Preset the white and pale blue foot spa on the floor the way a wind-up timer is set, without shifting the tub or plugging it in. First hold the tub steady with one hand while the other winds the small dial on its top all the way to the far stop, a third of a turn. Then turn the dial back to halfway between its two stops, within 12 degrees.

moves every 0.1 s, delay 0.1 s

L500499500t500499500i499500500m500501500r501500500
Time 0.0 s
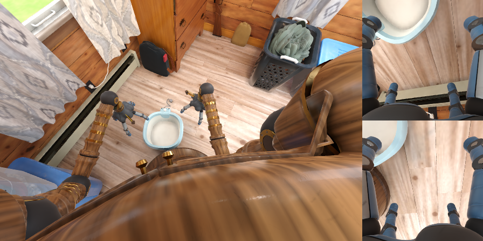C568 R525738369490599507598509520196t500390679i609500679m500609679r391500679e549675261 L411723345505600505498505400195t500610679i610500679m500390679r390500679e385663240

R499500498501499500500t500506500i494500500m500494500r506500500 L503500502t500494500i494500500m500506500r506500500
R497500494502498500500t500512500i489500500m500489500r511500500 L507501505t500488500i488500500m500512500r512500500
R493501488503497501500t500511500i489500500m500489500r511500500 L514503510t500489500i488500500m500512500r512500500
R489502483504495501500t500508500i489500500m500489500r511500500 L521505516500500501500t500492500i489500500m500511500r511500500
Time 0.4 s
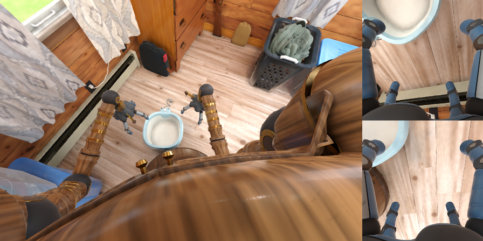C568 R524738367489599509597509522182t500400679i601500679m500601679r399500679e549675259 L413724346505600505498505400181t500600679i600500679m500400679r400500679e386663242

R486504479505493501500t500505500i489500500m500489500r511500500 L527508521t500495500i489500500m500511500r511500500
R485505476506492501500t500505500i489500500m500489500r511500500 L530509525500501501500t500495500i489500500m500511500r511500500
R484506474507492501500t500506500i489500500m500489500r511500500 L531510526500501501500t500494500i489500500m500511500r511500500
R484506474507492502500t500507500i489500500m500489500r511500500 L532510526500500501500t500492500i489500500m500511500r511500500e507492536
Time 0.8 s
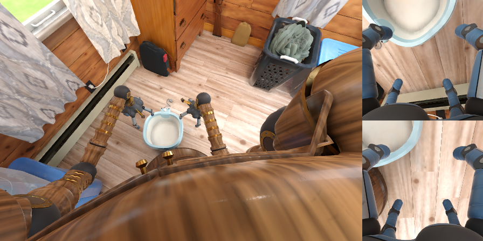C568 R517740358487598515594507533160t500408679i587500679m500587679r413500679e551674248 L425727356504600503497503400159t500592679i587500679m500413679r413500679e389662253

R484506474507492502500t500508500i489500500m500489500r511500500 L532510525500500501500t500492500i489500500m500511500r511500500e507491536
R484507475507492502500t500508500i489500500m500489500r511500500 L532510525t500491500i489500500m500511500r511500500e510491535
R484508475507492501500t500509500i489500500m500489500r511500500 L531512526501501501500t500491500i488500500m500512500r512500500e513490534
R485509475507492501500t500509500i489500500m500489500r511500500 L530513526t500491500i488500500m500512500r512500500e515489535
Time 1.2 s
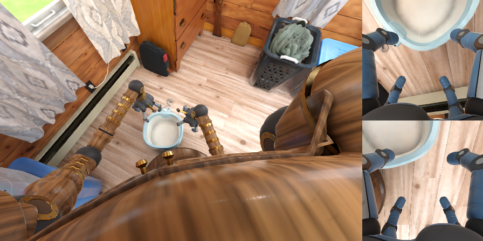C568 R510743348483596523589505545137t500418679i574500679m500574679r426500679e555671234 L439732367502600501497501400135t500582679i573500679m500427679r427500679e393658269

R485510475507492502500t500509500i488500500m500488500r512500500 L531514525500500500500t500491500i488500500m500512500r512500500e517489534
R485511475507492502500t500509500i488500500m500488500r512500500 L530515525t500491500i488500500m500512500r512500500e520488534
R486512477506492502500t500510500i489500500m500489500r511500500 L529516523501501501500t500489500i488500500m500512500r512500500
R487514479506493501500t500511500i494500500m500494500r506500500 L526518522501501501500t500488500i488500500m500512500r512500500
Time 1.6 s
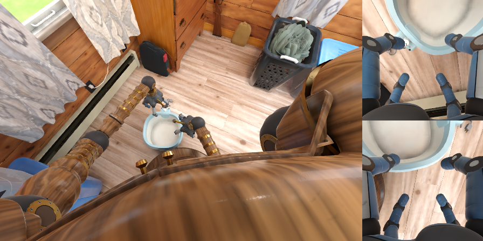C568 R503747337478593530583501555111t500429679i560500679m500560679r440500679e559667223 L452739378501600500497500400109t500570679i559500679m500441679r441500679e401653286

R489515483506494501500t500512500i496500500m500496500r504500500 L521519518t500488500i494500500m500506500r506500500
R493515487505494501500t500501499i496500499m500496499r504500499 L516519513501500500500t500487500i495500500m500505500r505500500
R496513493504495501500t500507498i487500497m500487497r513500497 L510516508t500499499i497500499r503500499
R498510496503497501500t500504500i500500499m500500499r500500499 L504512504t500493498i487500497m500513497r513500497
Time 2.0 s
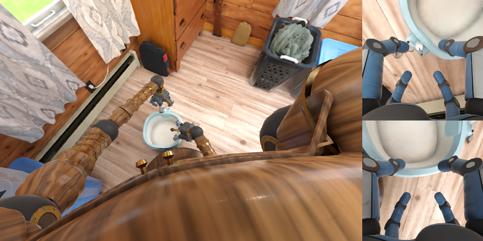C568 R498754331474590535578498563095t500439679i554500679m500554679r446500679e563664217 L461748385500600499496499400084t500554679i550500679m500450679r450500679e412648297

R500505498i503500501m500503501r497500501 L500506502t500496500i499500500m500501500r501500500
Ri502500501m500503501r497500501 Lt500496501
Rt500501500i503500501m500503501r497500501 Lt500500501i505500501m500495501r495500501
Lt500498500i503500500m500497500r497500500
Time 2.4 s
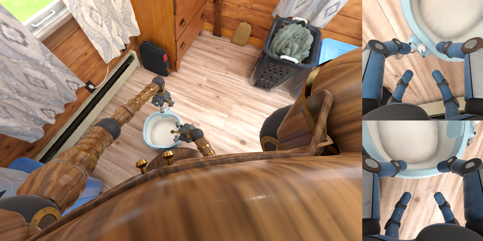C568 R498756331473589536577497564089t500444679i552500679m500553679r447500679e564663217 L461750385500600500496500400078t500551679i547500679m500453679r453500679e415647298

Rt500501500
Li501500500r499500500
hold
R499499500
hold
R500499500
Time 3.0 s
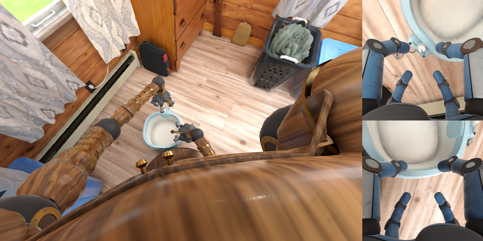C568 R498756331473589536577497564090t500445679i554500679m500554679r446500679e563663217 L461750385500600500496500400078t500549679i549500679m500451679r451500679e415647298

hold
hold
R499507502t500504500i496500500m500496500r504500500 L500503500t500497500i497500500m500503500r503500500
R497516505t500505500i495500500m500495500r505500500 L500508500t500491500i492500500m500508500r508500500
R496524506t500505500i495500500m500495500r506500500 L500513500t500488500i489500500m500511500r511500500
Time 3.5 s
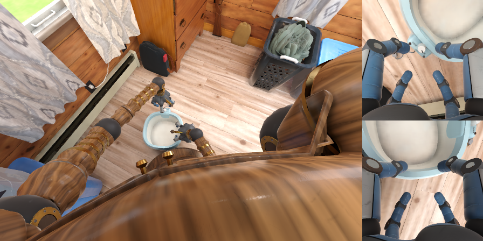C568 R498758332473589536577497564086t500447679i553500679m500553679r447500679e563664218 L461752386500600500496500400075t500547679i547500679m500453679r453500679e415647298

R497528504t500505500i495500500m500495500r505500500 L501515501t500488500i489500500m500512500r511500500
R498530503t500502499i497500499m500497499r503500499 L501516501t500489500i488500500m500512500r512500500
R499530501t500505499i492500498m500492498r508500498 L501516501t500495500i495500500m500505500r505500500
R500527501t500501500i498500500m500498500r502500500 L500516500500500500500t500496500i495500500m500505500r505500500
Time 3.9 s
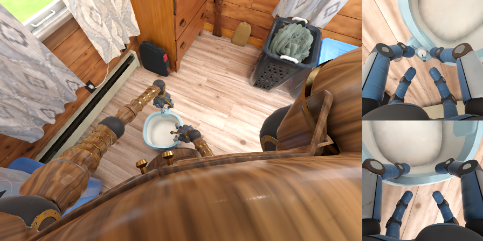C568 R496771334473589536577497564075t500452678i547500679m500547679r453500679e561666223 L462759386500600500496500400046t500532679i534500679m500466679r466500679e419647300

R500523500t500504499i495500499m500495499r505500499 L500516500t500498499i497500499m500503499r503500499
R500516500t500500501i500500501m500500501r500500501 L500514500t500494498i492500497m500508497r508500497
R500509499t500506501i495500501m500495501r506500501 L500512499t500496500i496500500m500504500r504500500
R501504499t500510501i490500501m500490501r510500501 L500510499t500497501i497500501m500503501
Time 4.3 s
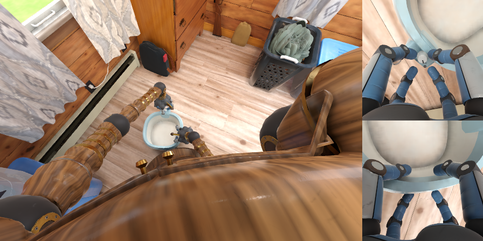C568 R496780334473589536577497564069t500455679i543500678m500543678r457500678e559668227 L462766386500600499496499400036t500527678i528500677m500472677r472500677e425645302

Rt500512500i488500500m500488500r512500500 L500508499t500497501i499500502m500502502r501500502
Rt500513500i487500500m500487500r513500500 L500505500t500496500i496500500m500504500r504500500
Rt500503499i497500499m500497499r503500499 L500502500t500495500i495500500m500505500r505500500
R501500499t500505497i495500497m500494496r505500497 L500500500t500495500i495500500m500505500r505500500
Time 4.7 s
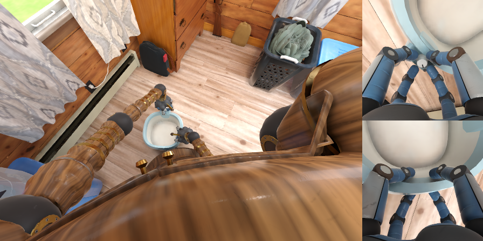C568 R496781334473589536577497564048t500466680i531500679m499533680r470500679e559668227 L462769386500600500496500400028t500523679i525500679m500475679r475500679e429645303

Rt500508495i492500495m501489494r509500494 Lt500495500i495500500m500505500r505500500
Rt500509495i490500494m501488494r511500494 Lt500495500i495500500m500505500r505500500
Ri492500496r508499496 Lt500501500i495500500m500506500r505500500
Rm502488495r506498498 Li499500500m500501500r505500500
